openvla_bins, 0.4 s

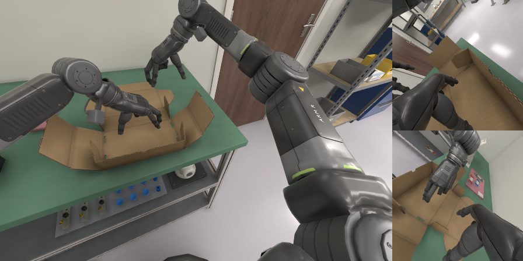R -101 -182 569, -2 61 79, -94 26 -22, 96, tips 15 -12 123, 24 102 126, 6 106 125, -10 40 66, -21 39 59. L -181 -10 518, -18 60 78, -90 22 -37, 96, tips 15 12 123, 24 -104 125, 7 -106 125, -10 -40 66, -21 -39 59. Base. Head -32 38. Camera 443, 9 -69 -72

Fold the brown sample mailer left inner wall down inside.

126 133 133 128 128 128 224 128 135 128 128 124 128 128 123 128 128 128 128 128 128 128 127 131 131 128 128 128 255 128 128 128 128 128 128 128 128 128 128 128 128 128 128 128 128 128 128 128 128
